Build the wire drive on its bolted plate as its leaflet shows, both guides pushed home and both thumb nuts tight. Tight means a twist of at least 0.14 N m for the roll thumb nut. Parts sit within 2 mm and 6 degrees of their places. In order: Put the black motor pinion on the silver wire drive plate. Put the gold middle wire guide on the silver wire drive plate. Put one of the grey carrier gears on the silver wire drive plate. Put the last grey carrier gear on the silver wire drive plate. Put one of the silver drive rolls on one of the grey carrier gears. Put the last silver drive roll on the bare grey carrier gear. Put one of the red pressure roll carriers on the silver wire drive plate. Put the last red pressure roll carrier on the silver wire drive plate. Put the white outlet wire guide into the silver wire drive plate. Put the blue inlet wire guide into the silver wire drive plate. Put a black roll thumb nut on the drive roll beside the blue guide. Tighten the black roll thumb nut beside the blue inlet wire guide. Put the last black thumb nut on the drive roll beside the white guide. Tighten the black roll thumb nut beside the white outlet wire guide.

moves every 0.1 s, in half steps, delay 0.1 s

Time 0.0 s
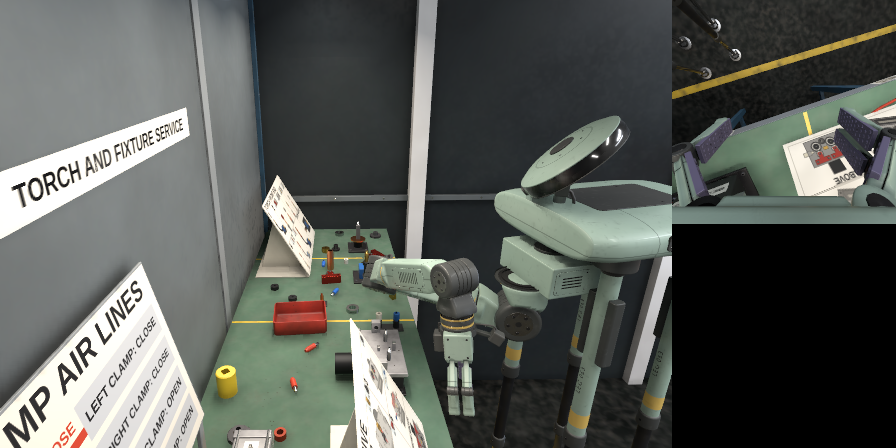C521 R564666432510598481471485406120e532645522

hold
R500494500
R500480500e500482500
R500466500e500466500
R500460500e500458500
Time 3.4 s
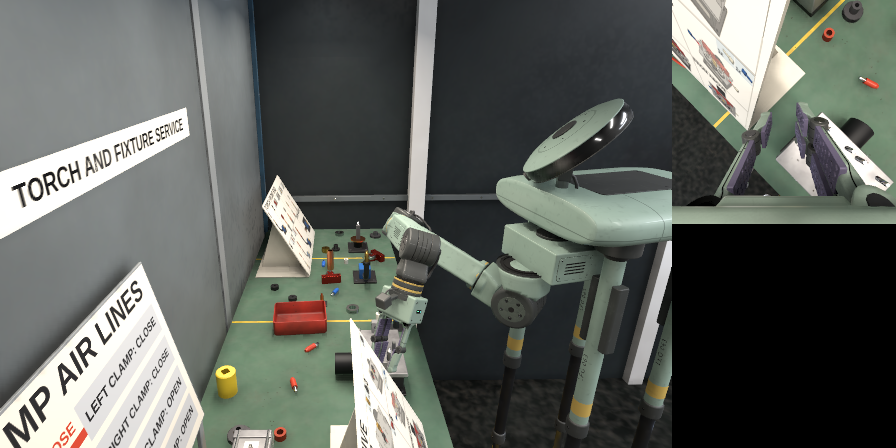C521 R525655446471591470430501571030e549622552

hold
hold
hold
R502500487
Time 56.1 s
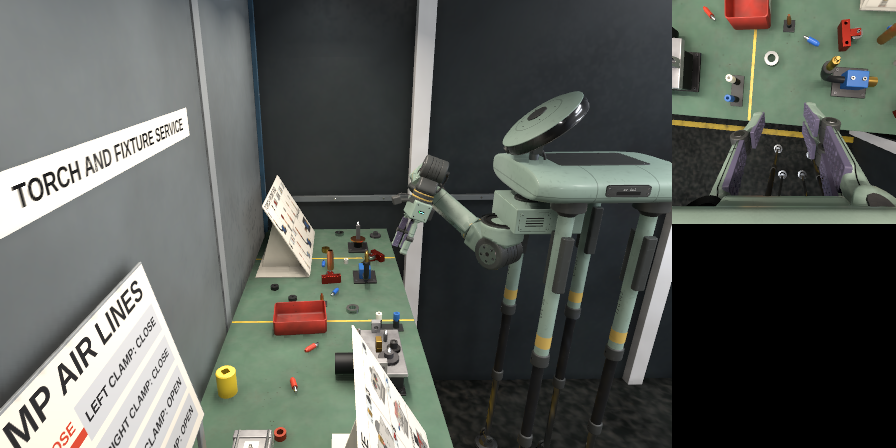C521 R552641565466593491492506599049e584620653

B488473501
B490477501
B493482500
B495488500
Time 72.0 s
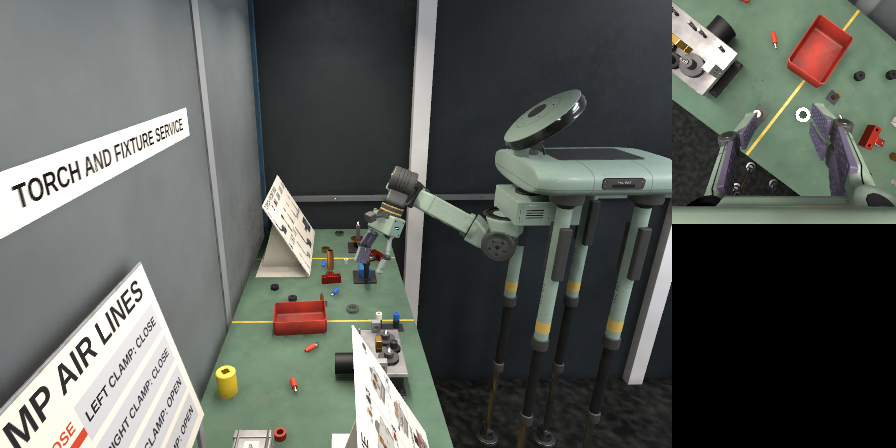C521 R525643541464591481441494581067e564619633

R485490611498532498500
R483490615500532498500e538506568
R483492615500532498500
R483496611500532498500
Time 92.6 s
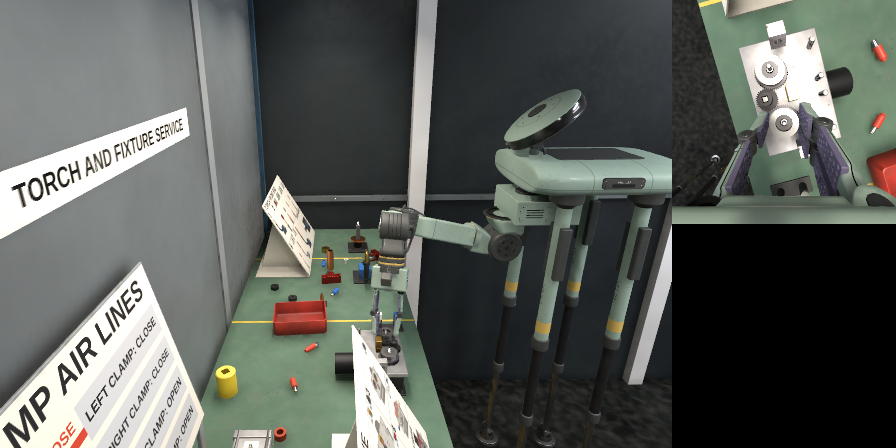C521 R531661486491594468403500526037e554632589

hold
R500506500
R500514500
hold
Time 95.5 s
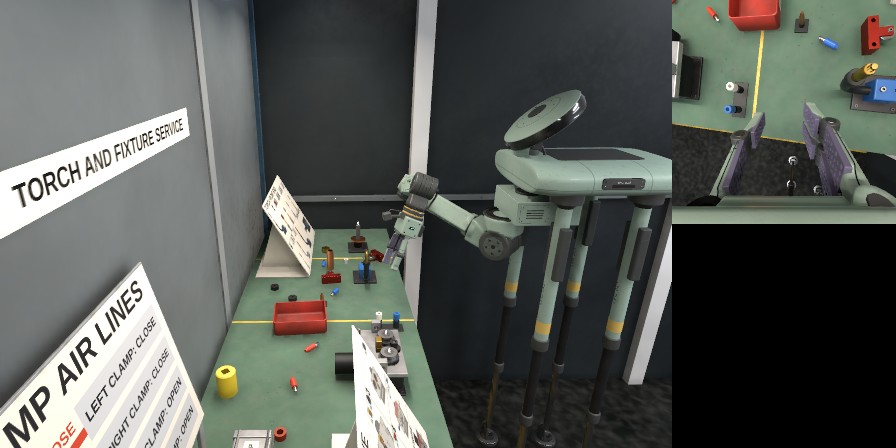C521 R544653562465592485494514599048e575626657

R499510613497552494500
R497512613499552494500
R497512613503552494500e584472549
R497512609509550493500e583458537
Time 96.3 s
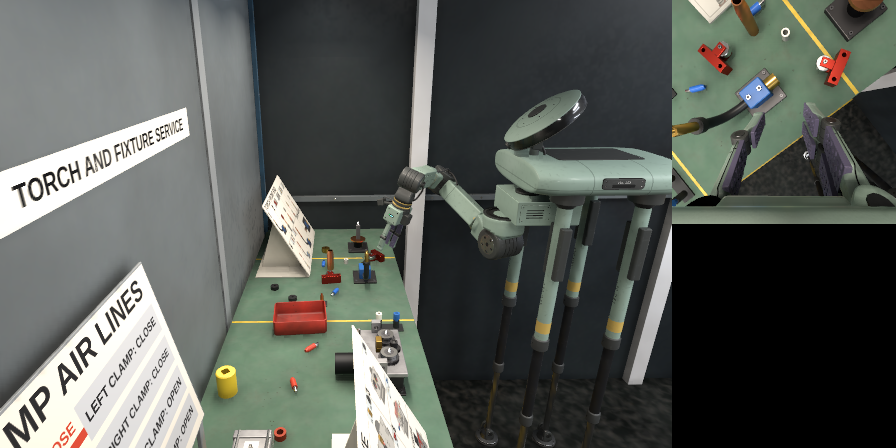C521 R544658611472595517566506575048e604620677

R495534595517538504500
R495546577509524505500
R497548543504512504500
R500542514e499524510
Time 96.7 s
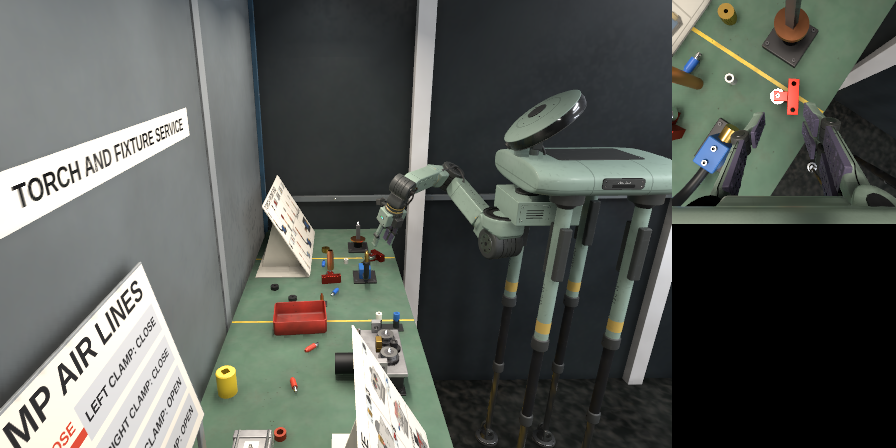C521 R543665632478591535585500553048e613619680

R500528500e495518507
hold
hold
hold
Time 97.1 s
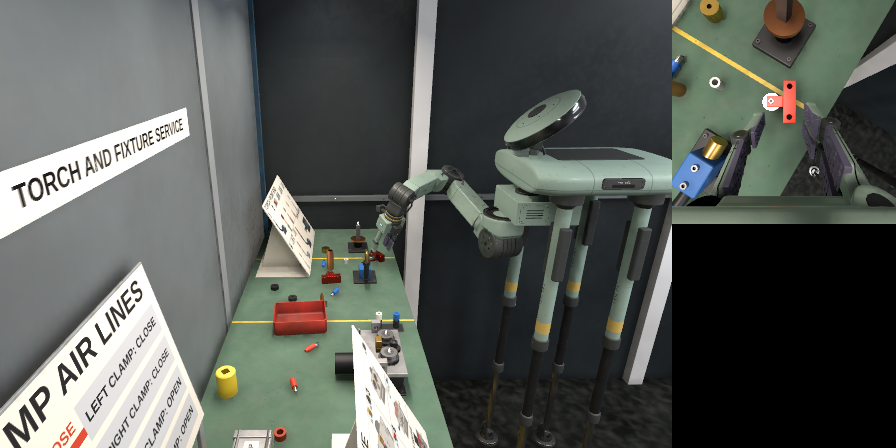C521 R543671633478591536586500552048e613622681

hold
R504512504500500500490
R509526507
R509532505
R504532502
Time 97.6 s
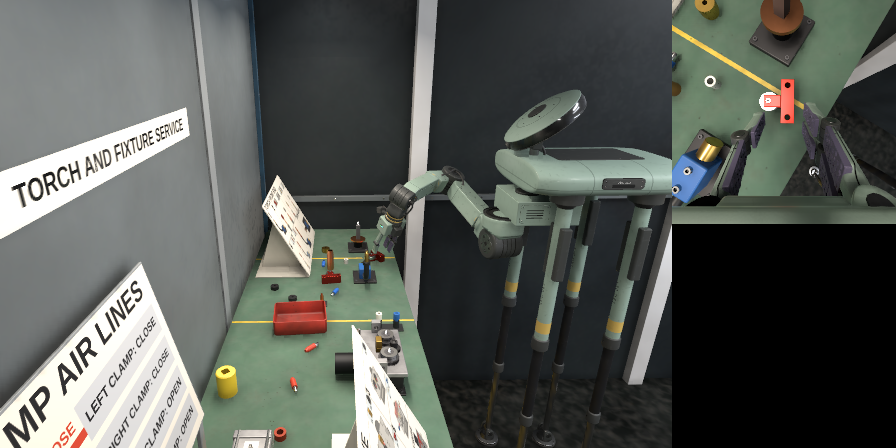C521 R544674634478591536586500552048e614624682

R500528500500502500500
R500524500500502500463
R500516500
R500508500
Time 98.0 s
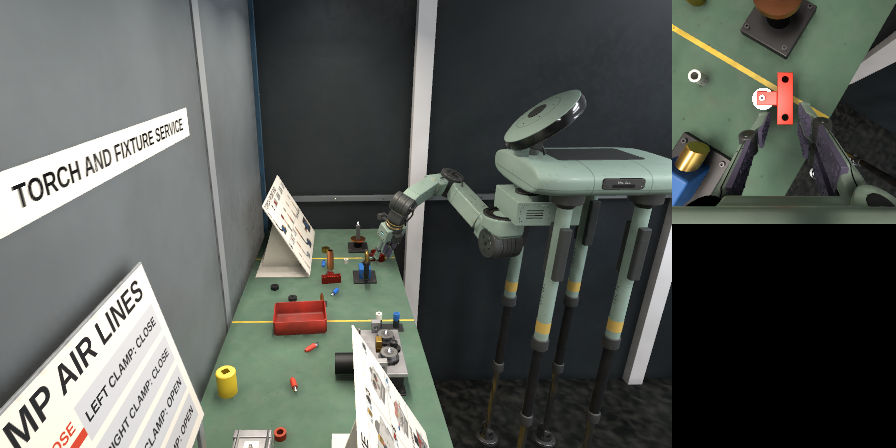C521 R544680634479591536586500551031e614626683

hold
R500502500
hold
hold
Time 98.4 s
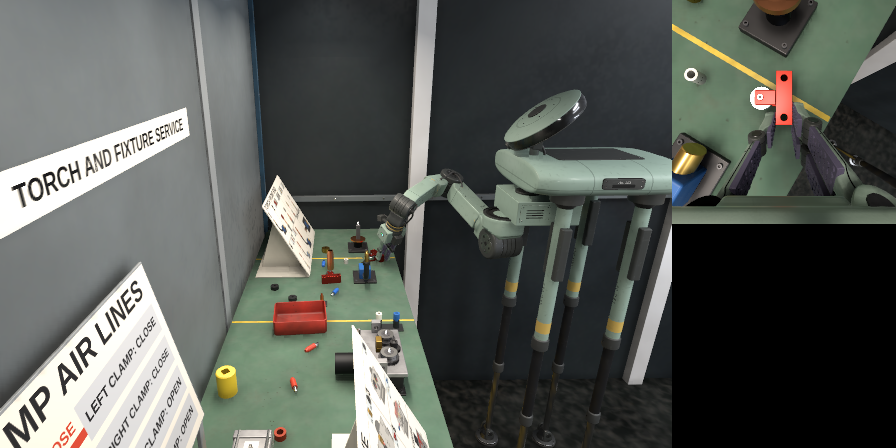C521 R544681634478591536586500551020e613626683

hold
R500500500
R500488500
R500476500
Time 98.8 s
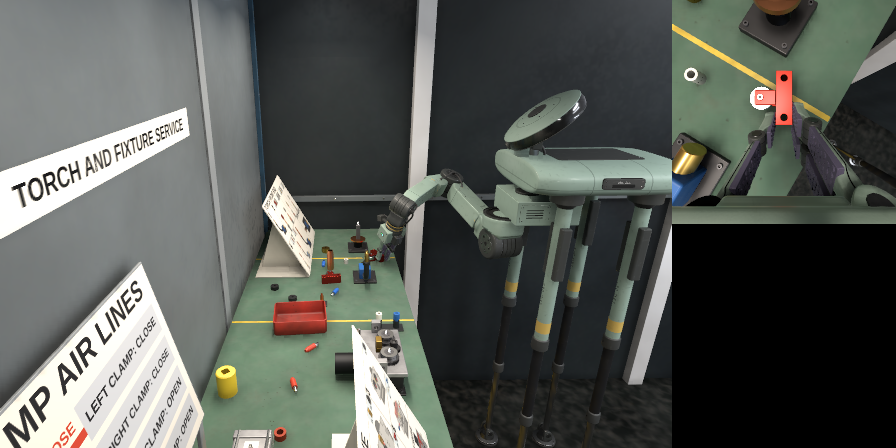C521 R544681634479591536586500551020e613626683

R500470500
R500474500
R500484500
hold
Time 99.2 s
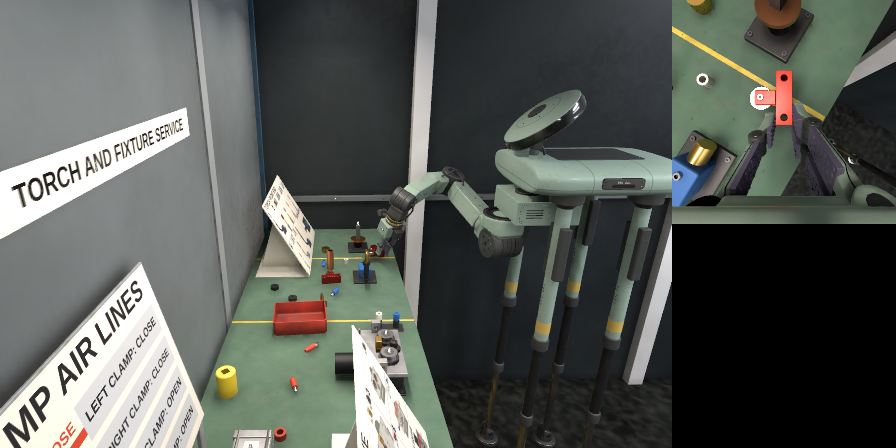C521 R544675634479591536586500551020e614624682

R500498500
hold
R500496498500498500500
R495478493498492498500
R488456483496484496500
R478438464493472495500
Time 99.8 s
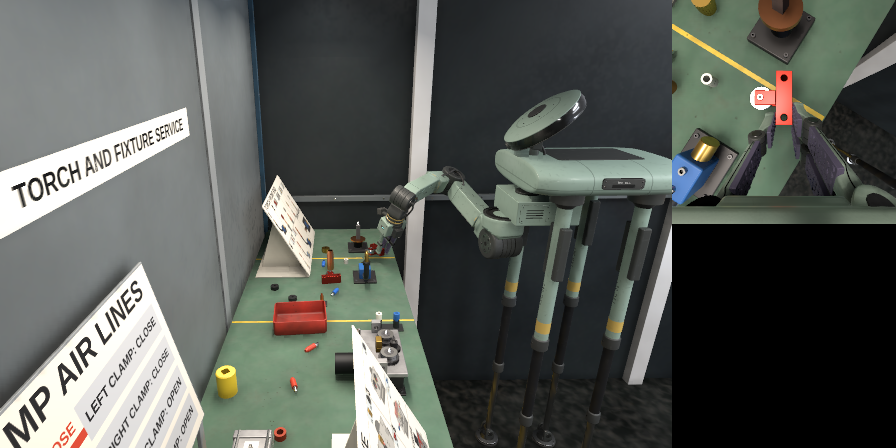C521 R544673634478591535585500553020e614623682

R468428447487462495500
R462422432484454500500
R459424426483452508500
R461430422487452510500
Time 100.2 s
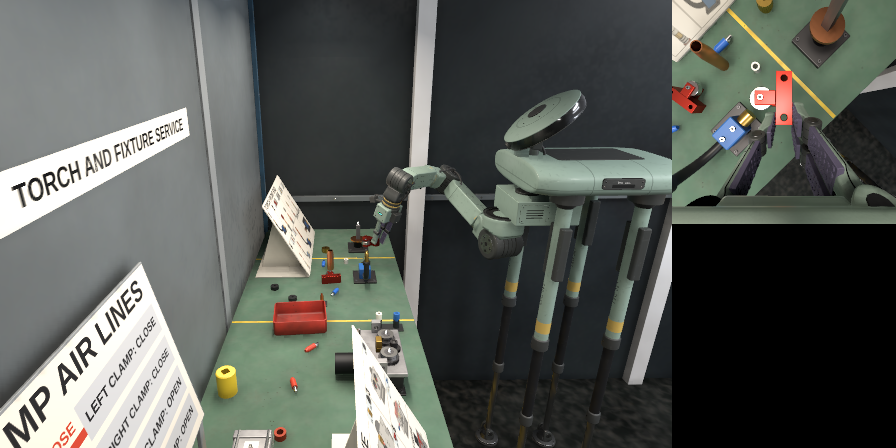C521 R537658623473594520567503574020e609621679

R462432416491452509500e447500474
R467440411499454508500e441490463
R469442407503454506500
R475448404505456505500
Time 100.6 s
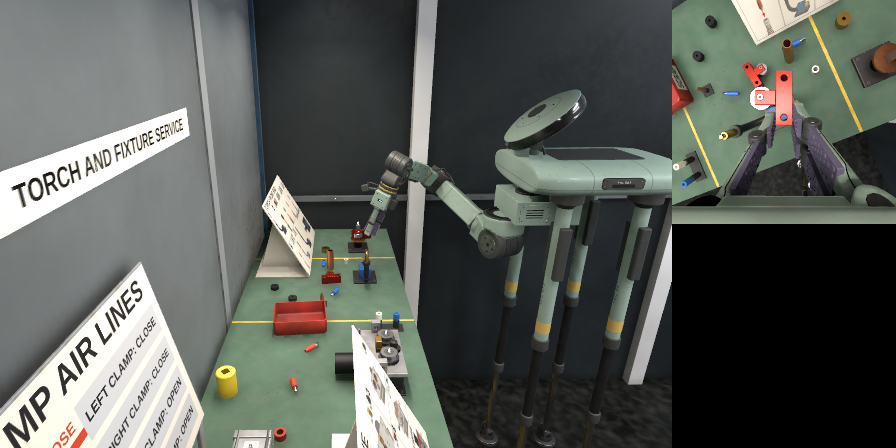C521 R529644605464593503536511592020e597620673

R478452400505456505500
R482460397507456505500
R486466395507456505500
R489472393507456505500
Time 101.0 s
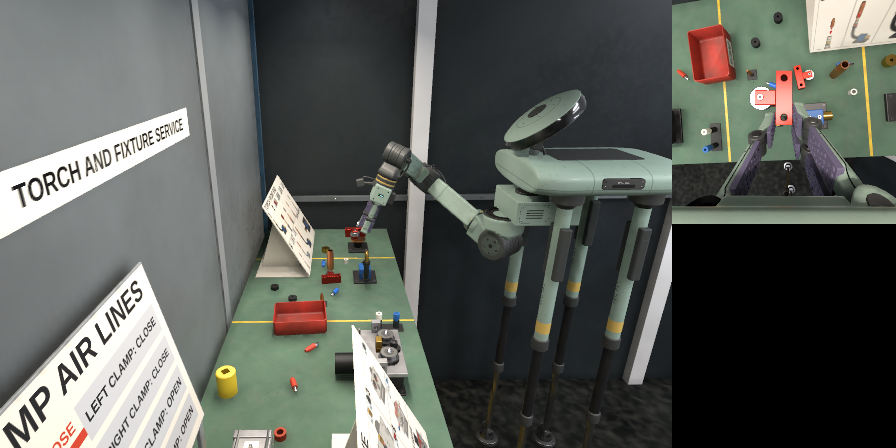C521 R524633583462592494503507600020e585614660

R491478390507456505500e449492429
R493484386507456505500
R495490386507456505500
R495496390507456507500e450512421
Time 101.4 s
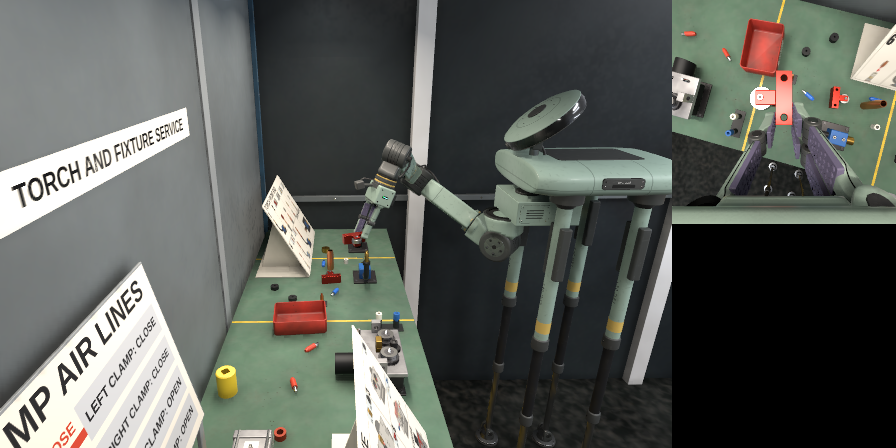C521 R522628559462592487470501595020e573611643

R495500390505456507500e446528416
R495508388507456505500e455522413
R497512388507458505500
R497518390507456505500
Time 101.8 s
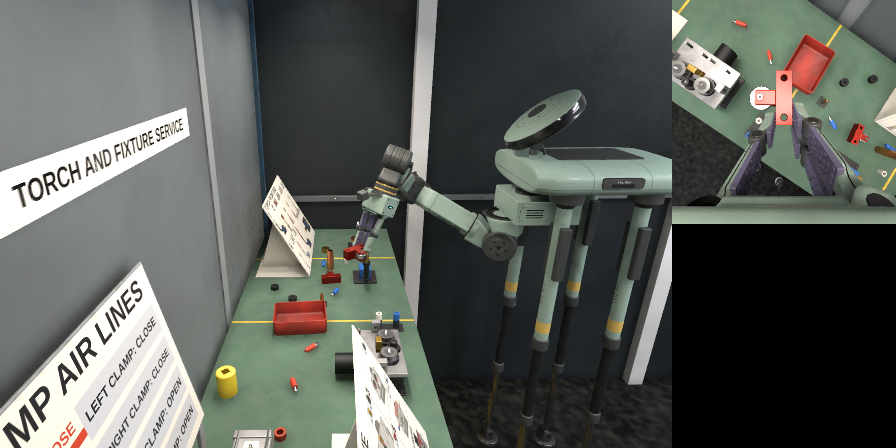C521 R520628535465591480440495580020e563614624

R493524392507456505500
R491530390504456504500
R492534394504456500500
R490538398499454492500
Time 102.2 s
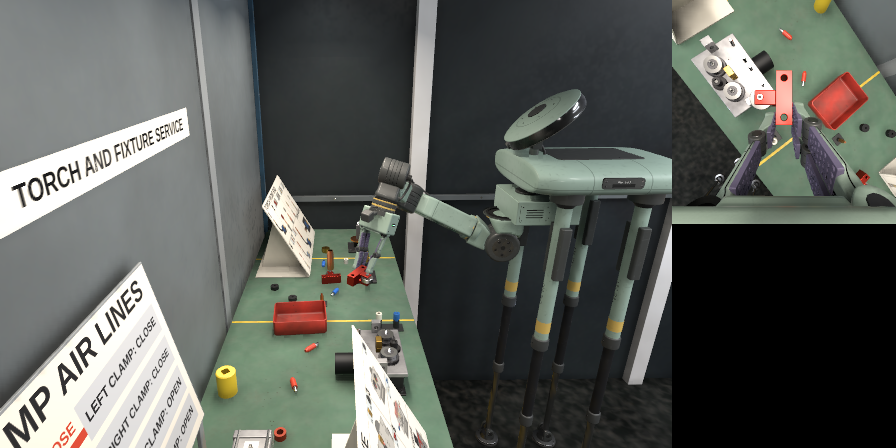C521 R519633510471592474418489556020e559616605

R488544401496452484500
R487550403492452485500
R487554407489454489500
R489552427488462497500
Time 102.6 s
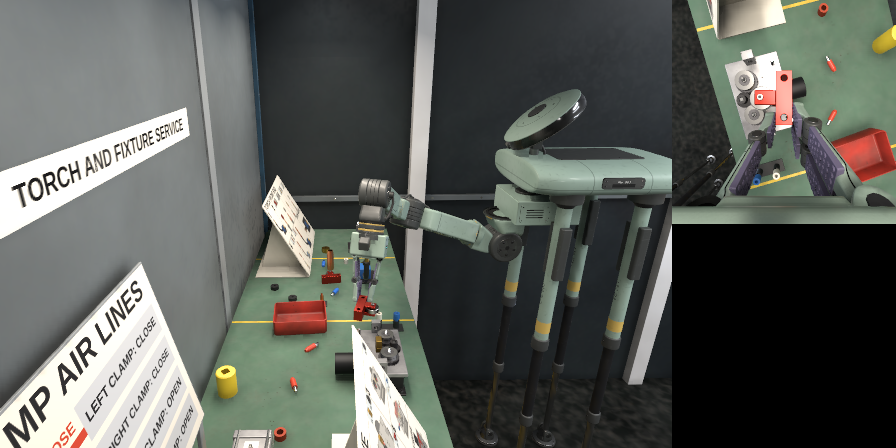C521 R517643488491593466403499523020e557624583

R490548447488470501500
R493540473492484503500
R497532492496494502500
R498528502498498502500
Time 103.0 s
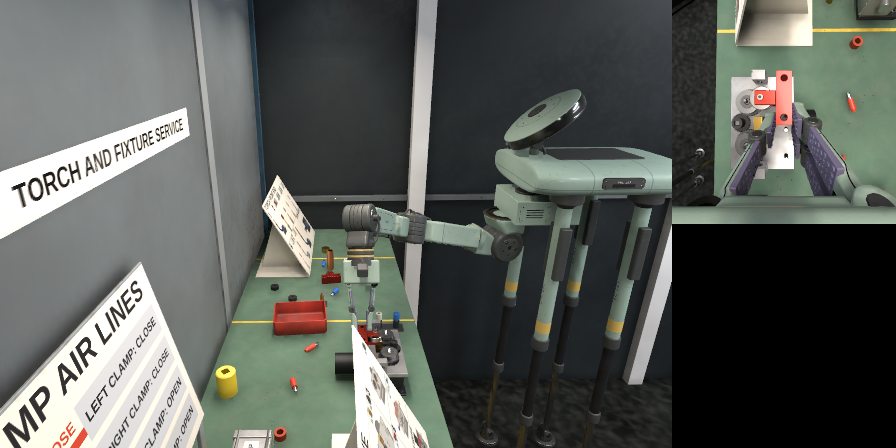C521 R515653476500591458400500500020e558632573

R498524502
R498516500
hold
hold
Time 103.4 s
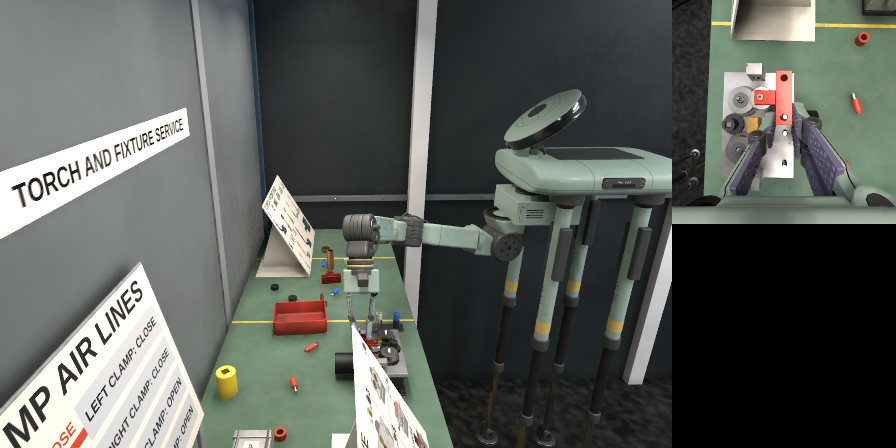C521 R515658476500591458400499499020e556635576

hold
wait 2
R500500498500502498500
R498508498
R500514498
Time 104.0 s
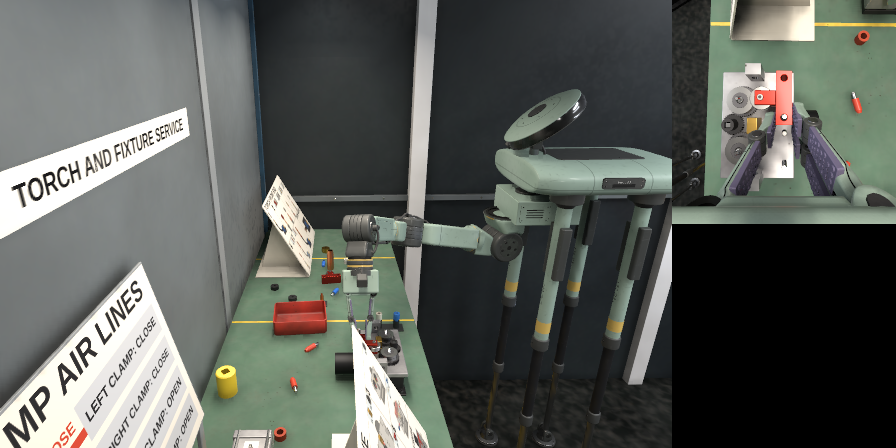C521 R515659476500591458400500500020e556635575

R500512500
hold
hold
hold
R500512500
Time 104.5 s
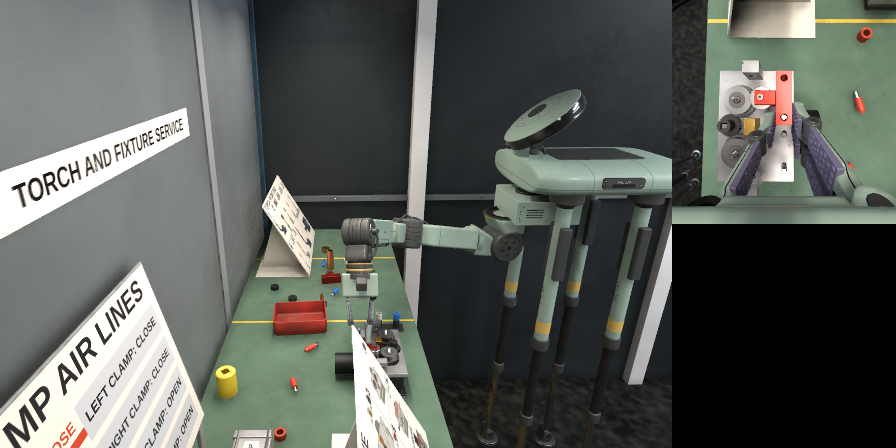C521 R515661476500591458400500500020e556636576

R502522500
R500516500
hold
hold
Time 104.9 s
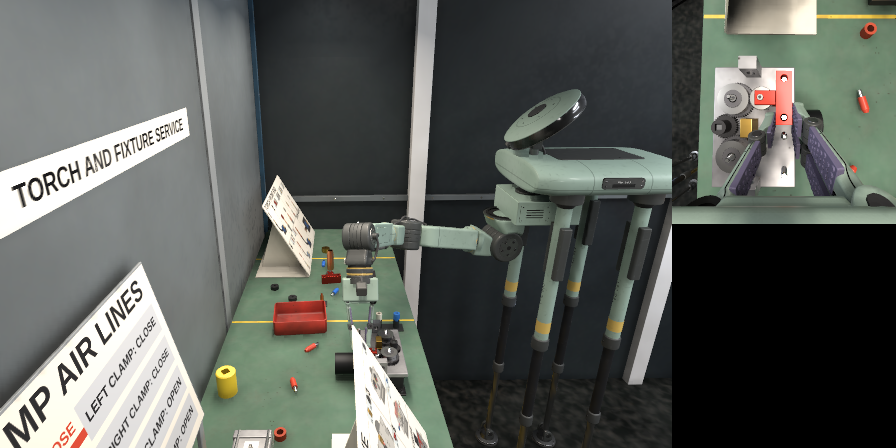C521 R515664476500591458400500500020e555637577

R502500500500500500515
R502500500500500500508
hold
hold
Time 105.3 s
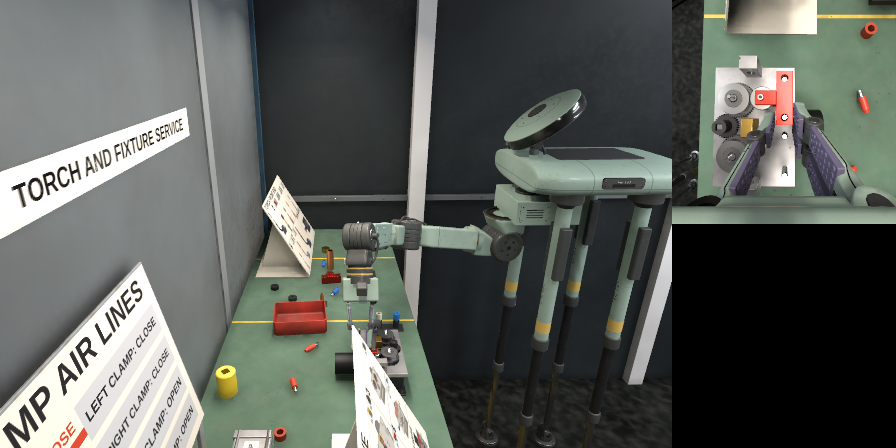C521 R515664476500591458400500500025e555637577

hold
hold
hold
hold
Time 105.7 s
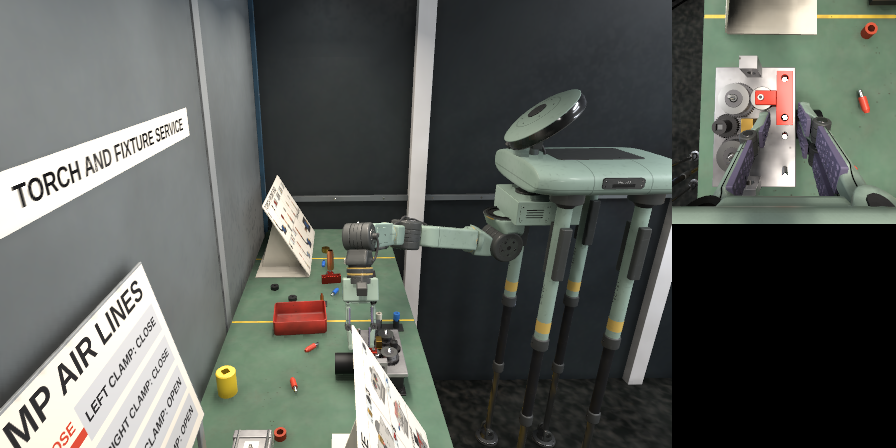C521 R515664476500591458400500500033e555637577

hold
R500478500
R498454502500498502520
R497436512501492506500
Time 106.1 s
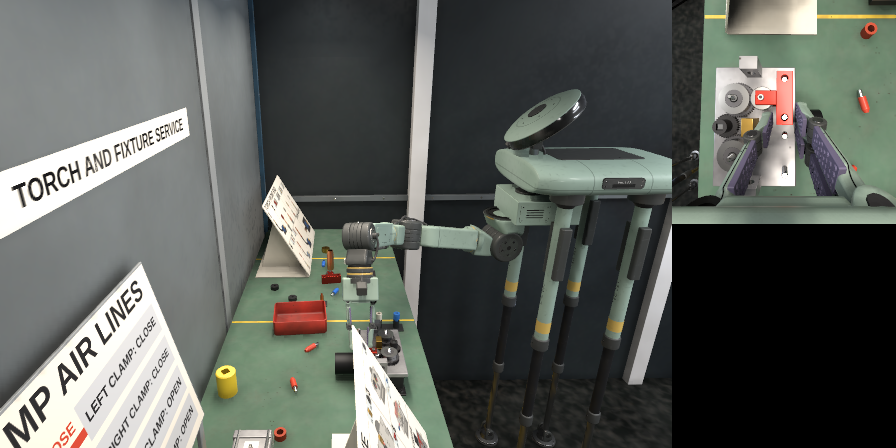C521 R515662476500591458400500500028e555637576

R495438529506484513500
R489450562511474523500
R482464591514468533500e488480572
R478478607517466538500e485488594
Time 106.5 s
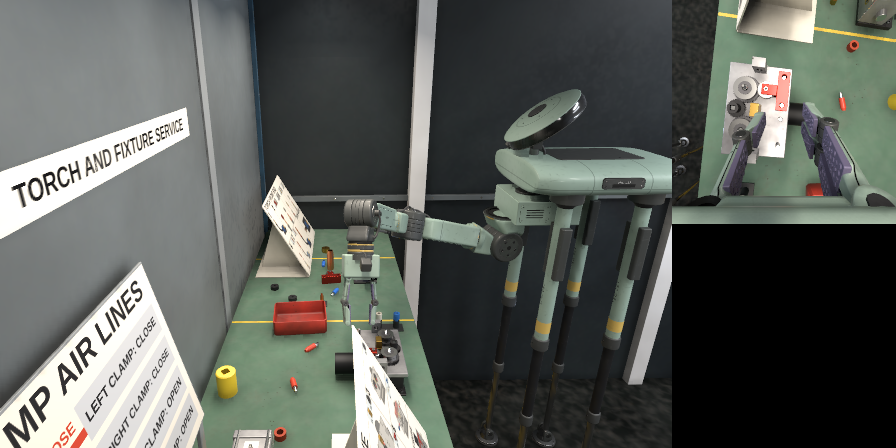C521 R514649483495592461401490488048e557629579

R477488613519466544500
R477494611523466544500
R477500611525466539500
R477502613526464533500
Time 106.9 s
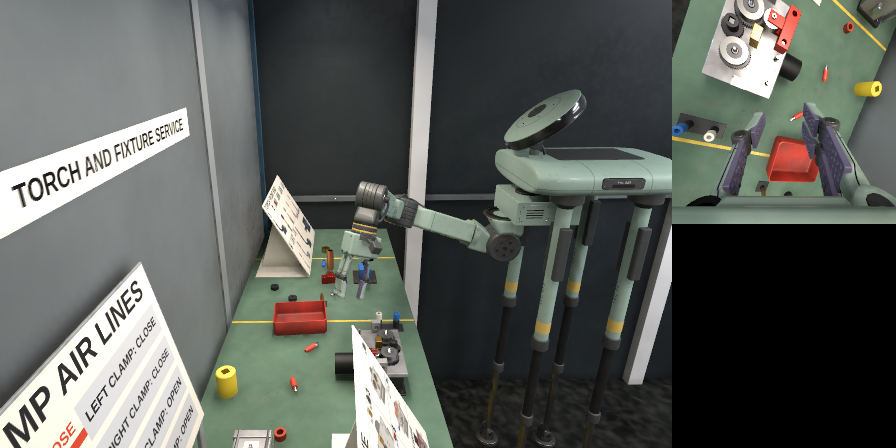C521 R509646506475592471415464461048e555626601

R479504611525464525500
R479508613526464519500
R481510613526462513500e516512583
R481510611525462509500e519514578
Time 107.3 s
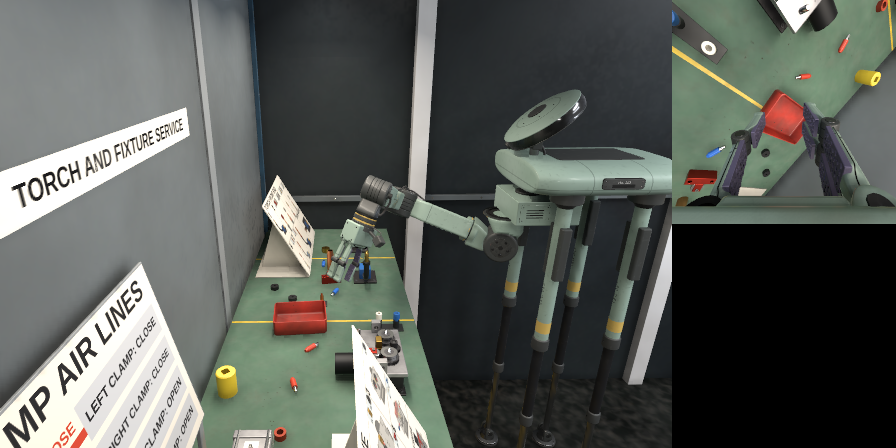C521 R505647531462590479438458433048e558625622

R479512611527464507500e520512568
R479514613527462505500
R483518609527462503500
R481520611526462501500
